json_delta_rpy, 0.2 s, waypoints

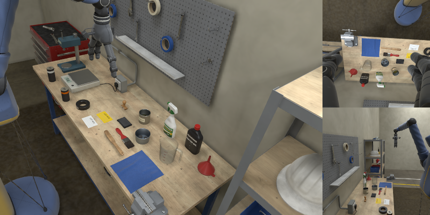R 472 -654 775, 0 0 -100, 0 100 0, 147, tips 0 -86 177, 15 84 179, -15 84 179. Camera 32 -1517 1298, 54 58 -61, 78 -62 10

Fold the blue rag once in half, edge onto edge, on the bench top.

{"arm": {"position": {"x": 57.6, "y": -27.8, "z": -125.2}, "grip": 0.69, "thumb": {"thumb_x": 0.0, "thumb_y": 17.6, "thumb_z": -0.6}, "index": {"index_x": 0.0, "index_y": -26.4, "index_z": -0.7}, "middle": {"middle_x": 0.0, "middle_y": -26.4, "middle_z": -0.7}}}
